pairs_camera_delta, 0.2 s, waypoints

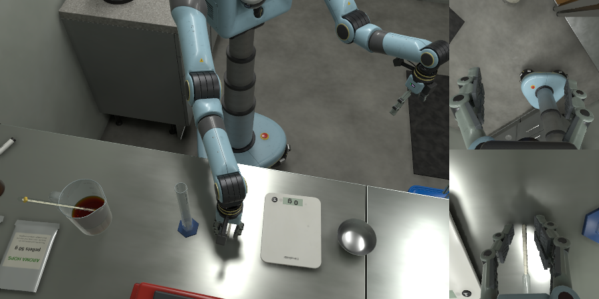R 11 242 1165, -2 64 77, -98 -16 11, 31. L 609 -148 1350, 0 55 83, -83 46 -31, 104. Camera 1120, 0 -55 -83

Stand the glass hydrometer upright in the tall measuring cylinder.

R: position x=+0 y=+0 z=+0 rotation rx=+0.1 ry=+0.0 rz=+0.0 grip=-9 | L: position x=+0 y=+0 z=+0
